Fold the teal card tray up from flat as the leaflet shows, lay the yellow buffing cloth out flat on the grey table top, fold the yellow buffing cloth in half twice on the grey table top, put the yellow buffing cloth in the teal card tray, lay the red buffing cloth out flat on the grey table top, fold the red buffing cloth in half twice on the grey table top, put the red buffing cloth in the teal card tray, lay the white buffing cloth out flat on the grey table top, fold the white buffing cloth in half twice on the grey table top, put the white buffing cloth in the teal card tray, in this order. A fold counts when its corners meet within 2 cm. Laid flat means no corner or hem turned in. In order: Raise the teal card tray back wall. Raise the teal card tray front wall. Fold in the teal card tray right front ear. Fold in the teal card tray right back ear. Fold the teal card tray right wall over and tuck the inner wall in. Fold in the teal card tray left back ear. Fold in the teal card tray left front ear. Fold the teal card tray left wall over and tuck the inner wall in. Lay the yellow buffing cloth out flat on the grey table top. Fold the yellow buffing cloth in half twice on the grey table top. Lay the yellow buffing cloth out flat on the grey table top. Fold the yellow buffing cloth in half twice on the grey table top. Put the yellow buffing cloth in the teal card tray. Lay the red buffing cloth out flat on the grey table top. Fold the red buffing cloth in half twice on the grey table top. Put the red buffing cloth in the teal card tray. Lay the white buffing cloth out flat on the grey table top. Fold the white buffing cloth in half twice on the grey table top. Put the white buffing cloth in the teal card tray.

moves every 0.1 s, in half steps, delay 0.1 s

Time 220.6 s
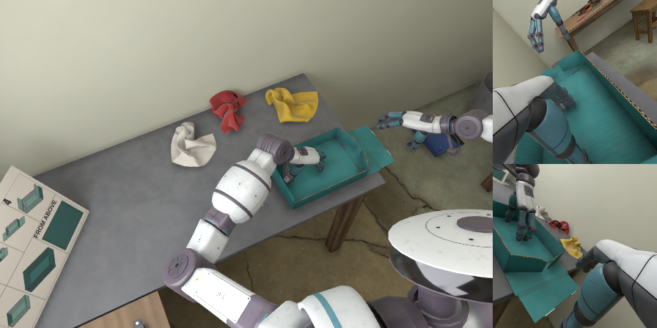C559 R617794453473595517421468552119t521486652i529630653m506630655e729704363 L535811428501600502410502457107t521506654i530380656m506377654e448769326

R514520497503494508500
R512520497503494508500
R512520497503494506500
R512522497503496506500
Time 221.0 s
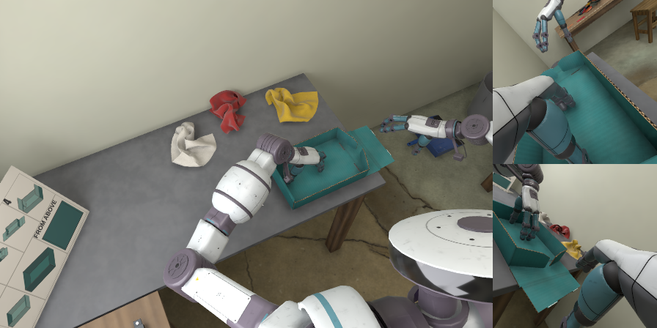C559 R620797453466592519421461547119t521486652i529630653m506630655e731710359 L535811428501600502410502457107t521506654i530380656m506377654e448769326

R510520499503496508500
R510522499503494508500
R512522499503494506500e503528486
R508520499503496506500
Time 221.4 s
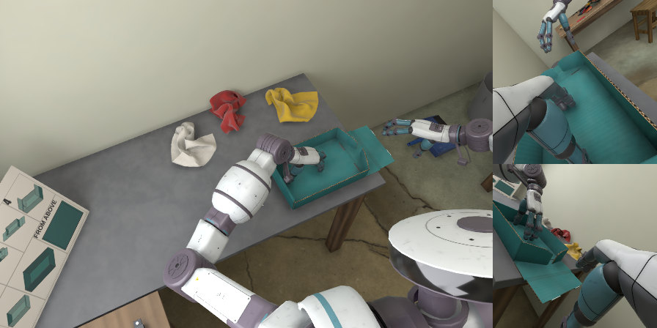C559 R622801452461590520421456543119t521486652i529630653m506630655e732715357 L535811428501600502410502457107t521506654i530380656m506377654e448769326

R508518499503496506500e504534484
R508516501503496506500e504536482
R510518499502496504500e502534482
R510514501502498504500e502530484
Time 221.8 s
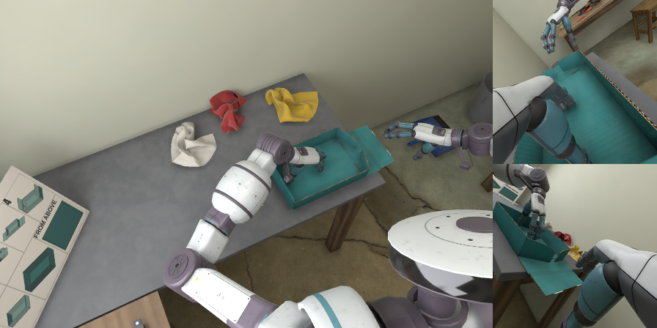C559 R624805451456587521422451540119t521486652i529630653m506630655e733722353 L535811428501600502410502457107t521506654i530380656m506377654e447770326

R508518499502498504500
R508518499501496506500e500532484
R510514501503496506500 Lt500498500
R510518499502496504500e498532484
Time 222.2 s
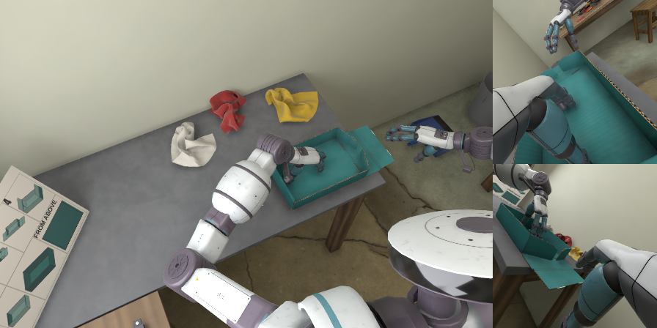C559 R626807451452585521423448537119t521486652i529630653m506630655e733728350 L535811428501600502410502457107t521506654i530380656m506377654e448770326

R508516499502496504500
R510520499503496506500e498536484 Li500499500m500501501
R520532498505494513500e493558475 Lm500500501
R529550491506490517500e485580468 Lt500498500i500498499
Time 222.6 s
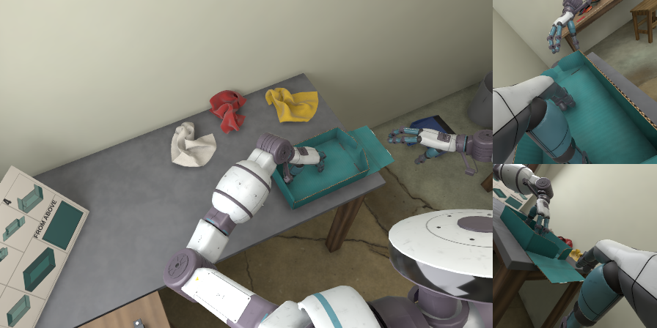C559 R628810450448583522424444533119t521486652i529630653m506630655e732734347 L535811428501600502410502457108t521507653i530380656m506377654e448769326

R533556493508488519500e475590467 Lt500499500
R523560496508488519500e461608470
R512562501508490521500e449618473 Li500499500
R504568504506492521500e438614481
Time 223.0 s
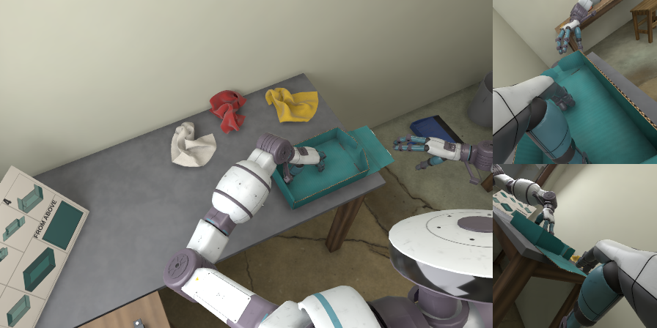C559 R634821448435573522431431523119t521486652i529630653m506630655e724759339 L535811428501600502410502457109t521508653i530378655m506377654e448770326

R495564508504494519500e431602491 Lt500499500
R487552509505496515500e432586497
R479540506503496512500e440570500
R471522505501496506500e452552499
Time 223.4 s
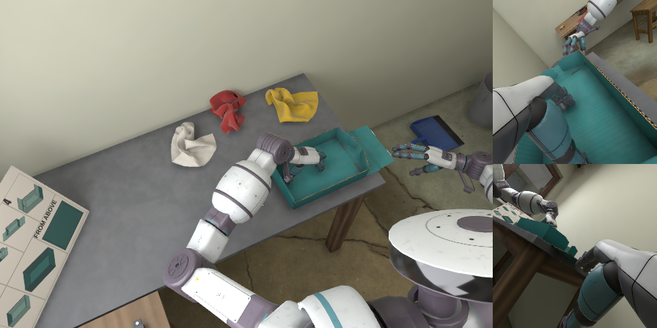C559 R634832449426563522439423518119t521486652i529630653m506630655e714775338 L535811428501600502410502457110t521508653i530378655m506377654e448769326

R465510504500496504500e460540498
R463502506500496502500e464536498
R465504506500496502500e464534498
R473504505
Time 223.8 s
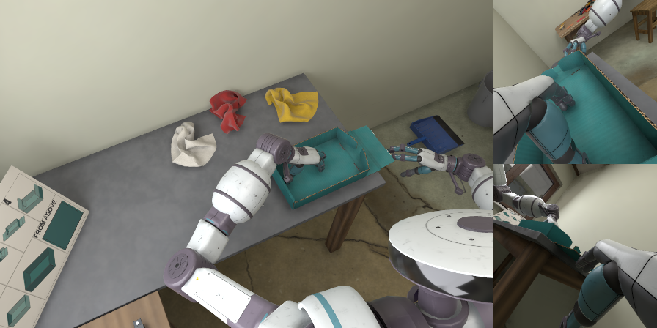C559 R627834449422560520442420515119t521486652i529630653m506630655e704784338 L535811428501600502410502457110t521508653i530378655m506377654e448769326

R481504504e478518498
R490504503500500500500
hold
Rm501500499
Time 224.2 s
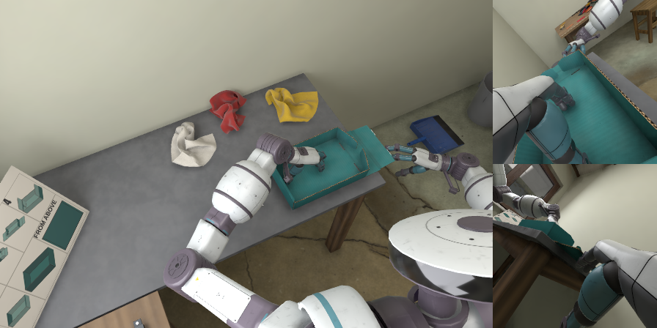C559 R623835450422559519443419515119t521486652i529630653m505630655e699789337 L535811428501600502410502457110t521508653i530378655m506377654e448769326

hold
R500500500
R496492500500498500500m501501500
R494484499e494506495
R490476499502496500500
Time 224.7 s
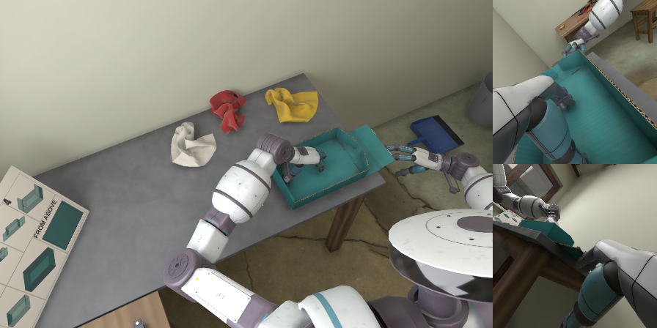C559 R623833450421559519443419514119t521486652i529630653m505630654e700788337 L535811428501600502410502457110t521508653i530378655m506377654e448769326

R486472497502494498500e498502498
R488466501502492498500
R488466503500492498500m501501500
R489466505500490496500
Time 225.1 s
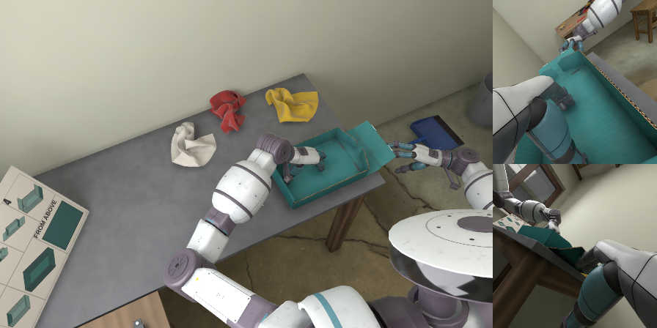C559 R620827449421559516442419511119t521486652i529630653m506630654e699789337 L535811428501600502410502457110t521508653i530378655m506377654e448769326

R489466507498488496500
R491464509498488496500
R491464511498486496500e508476535
R487466509499486494500m499503500
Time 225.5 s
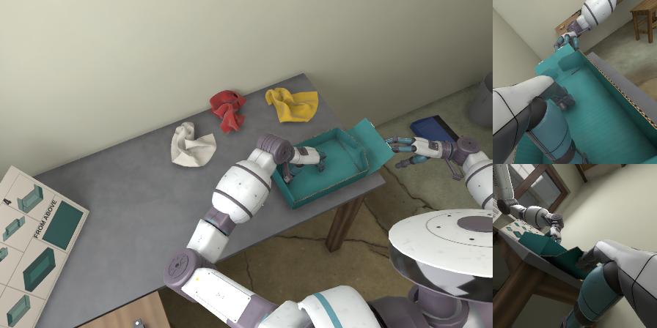C559 R618819450422562510439421507119t521486652i529628654m507629655e701785341 L535811428501600502410502457110t521508653i530378655m506377653e448769326

R485464508501486494500i501503499
R481464508501484494500i501506498
R479464508499484494500i501509497m500499500
R477468508499484492500i501511497
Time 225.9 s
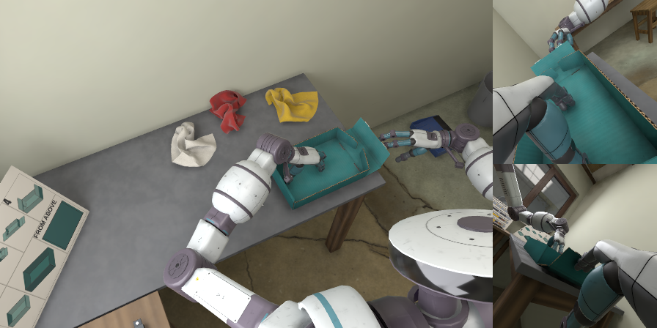C559 R616812451424565501435424500119t521486652i529623655m506632655e702781349 L535811428501600502410502457110t521508653i530378655m506377653e448769326

R475470507501484490500i502510497
R471472507501482490500i502507497
R469474507501482490500e487476545
R469476509499482490500i500503499
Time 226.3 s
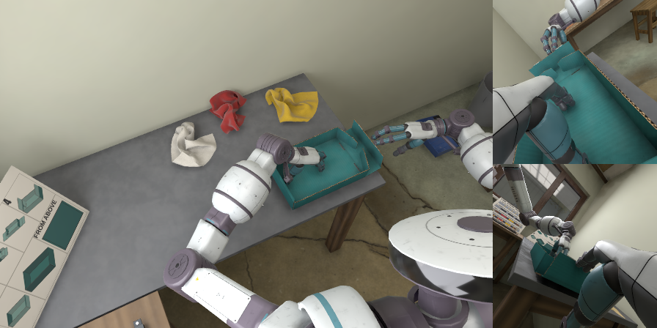C559 R611806452429570493430429491119t521486652i530630653m506631655e700777357 L535811428501600502410502457110t521508653i530378655m506377653e448769326

R469476509501482490500
R467480507501484490500i500502499
R465482506501484490500i500498501
R465484506503482488500i499497501
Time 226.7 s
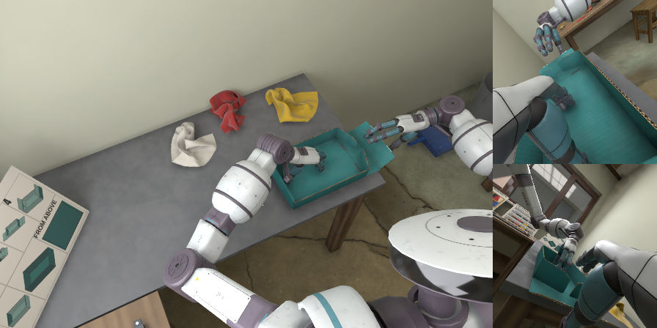C559 R603800453437576484427435481119t521486652i530632653m506631655e694772368 L535811428501600502410502457110t521508653i530378655m506377653e448769326

R463488506503482488500
R463488506503484488500
R461492504503484488500
R463494504503482488500
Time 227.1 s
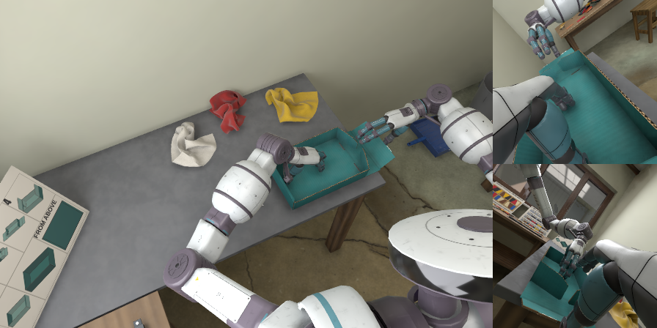C559 R596798453446581479425442470119t521486652i530630653m506631655e688770376 L535811428501600502410502457110t521508653i530378655m506377653e448769326

R465496504505484488500
R472502503505490486500
R478510498505496486500e499488512
R484512496505500490500
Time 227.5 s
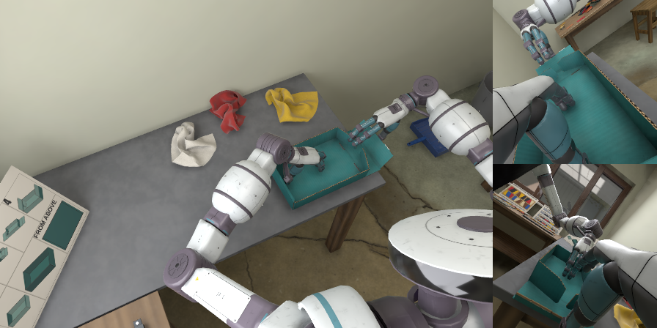C559 R591798453454586478423449462119t523485651i530630653m506631655e683768381 L535811428501600502410502457110t521508653i530378655m506377653e448769326

R484514494505500492500
R484514494505500492500t498503501
R484514494503500492500
R488510497503500492500t499503501
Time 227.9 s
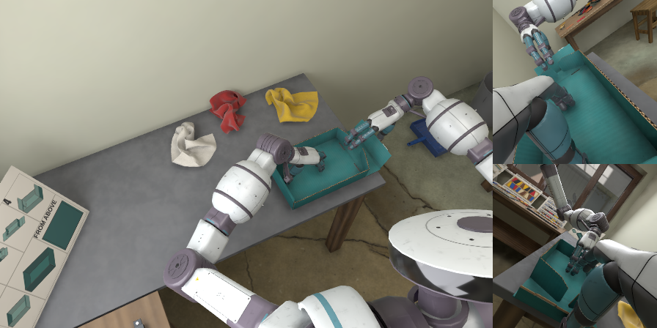C559 R588800452461590481419457460119t521485652i530630653m506631655e684766382 L535811428501600502410502457110t521508653i530378655m506377653e448770326

R492506499503500494500
R496504500t500503501
R498504502
hold
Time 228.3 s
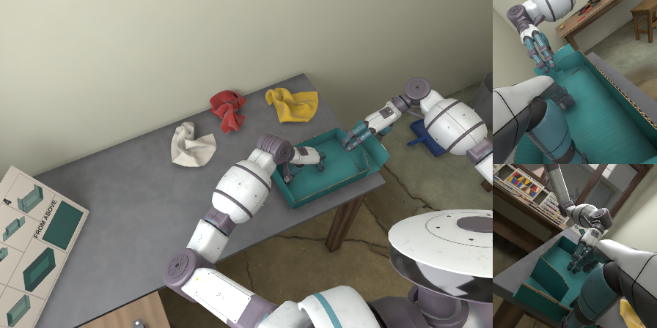C559 R588801452464592483418460460119t521486652i530630653m506631655e684766382 L535811428501600502410502457110t521508653i530378655m506377653e448770326

hold
R509498507
R523490512t501501501
R540482520
R552478525
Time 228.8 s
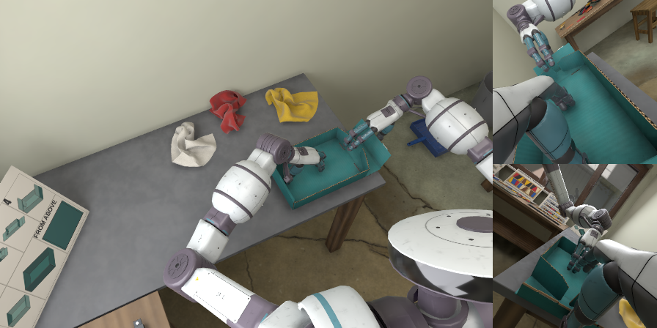C559 R590800453463591482418459460119t521488652i530630653m506631655e685765382 L535811428501600502410502457110t521508653i530378655m506377653e448770326

R560486522498506504500t500499500
R561498516495514508500e541492476
R563512511495520514500t500499500
R566518507494524516500t500499500
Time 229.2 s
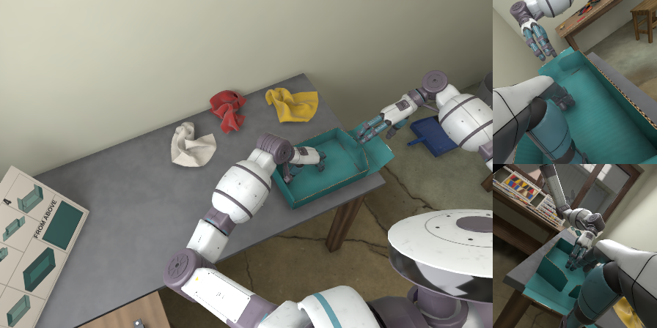C559 R601797456460590483417457464119t521487652i530630653m506631655e690763380 L535811428501600502410502457110t521508653i530378655m506377653e448770326

R568522505494526516500
R568518505494526517500
R570518507494524517500
R566524505494524517500e537508450
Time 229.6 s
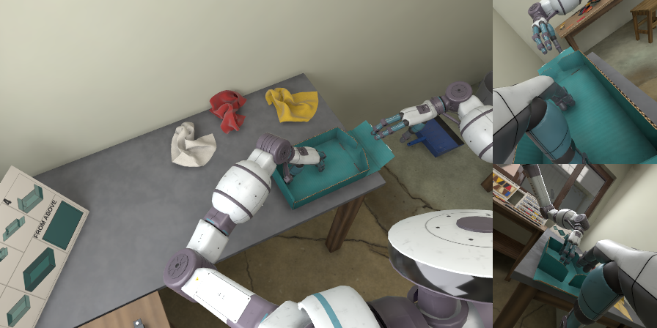C559 R615799458447584488418446481119t521486652i530630653m506631655e700765370 L535811428501600502410502457110t521508653i530378655m506377654e447770326

R558536500496526516500
R549548493498524516500
R541556490500524518500
R539556490500524518500
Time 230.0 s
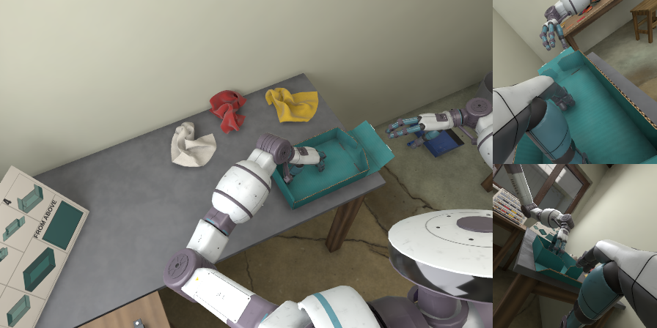C559 R627805458436577497424436497119t521486652i530630653m506631655e707768359 L535811428501600502410502457110t521508653i530378655m506377654e448770326

R531550491501520514500
R523536492501514510500
R510520497
hold
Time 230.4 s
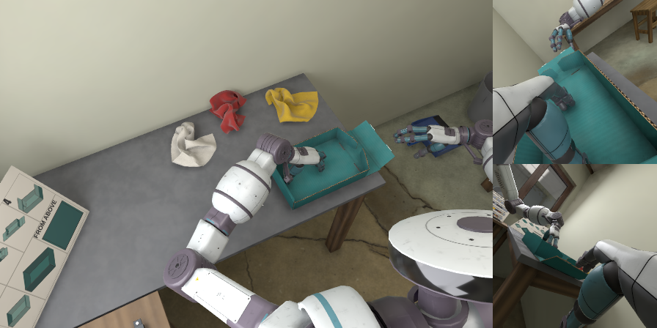C559 R634814456428569507431428507119t521486652i530630653m506631655e708775348 L535811428501600502410502457110t521508653i530378655m506377654e447770326

hold
hold
R498508500498502500500 L498514498
R494512499500502502500e500502496 L500502500t500499501i500499500
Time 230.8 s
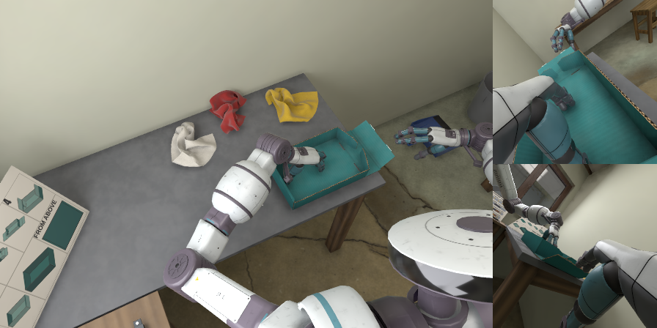C559 R634815456428569507432427507119t521486652i530630653m506631655e708776348 L535811428501600502410502457110t521508653i530378655m506377654e448770326

R492518497500502502500 L504488502498500500500t500502501i500497500m500498501
R492520497500502504500 L510472505500500498500t500501500i500499500m500499501
R493522493500504504500 L521466510503500490500t501503499i500497499m500496500
R493522493502504504500 L535470516508500483500
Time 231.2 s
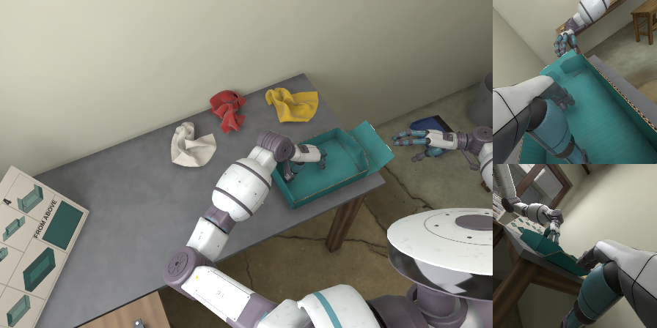C559 R632819455426567508434426509119t521486652i530630653m506631655e707777347 L536807428503600502410503457113t521509653i530376655m506375655e448769327

R493522493502504502500 L540478520508498479500t500506498i500494498m500494499
R491522493502504502500 L542478522508498479500t500501500i500499500m500499500
R491520493500502504500 L542480524510500479500t500503500i500498500m500497500
R491518493500502504500 L546482523510500479500t500499500i500500501m500500501
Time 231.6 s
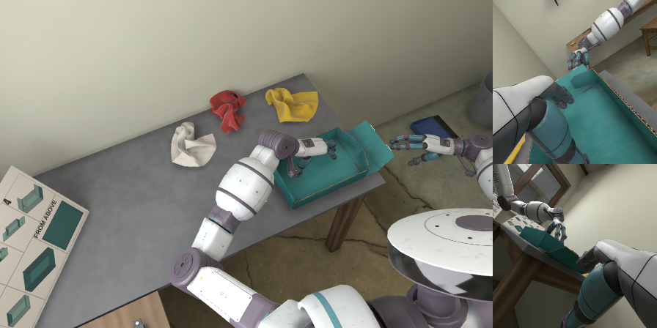C559 R631823454425565511435424510119t521486652i530630653m506631655e705780344 L545802433517598507412519457119t521513652i530371654m506371654e451772327

R488510495 L546490523508498483500t500503499i500497499m500497499
R486506495 L546496523507498487500t500501500i500501500m500501500
R486500497 L548502521507500489500t500503498i500497498m500497498
R486500495 L550504521505500488500t500501499i500497498m500498499e533514513
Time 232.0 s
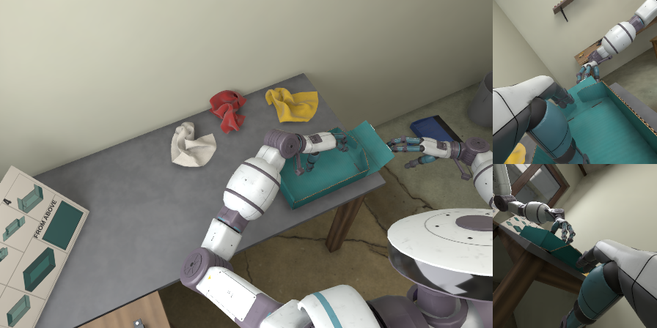C559 R628825453424564512437423511119t521486652i530630653m506631655e704783343 L555800438528595513415531458119t521515651i530373654m506369654e457777329

R486500495 L552506522505500490500t500504498i500491496m500495498
R486500497 L550506523505500490500t500499501i500496499m500501501
R486502497 L538514518505500492500t500501499i500493497m500499499
R488502499e502500500 L525514513505500494500t500505497i500492495m500496497
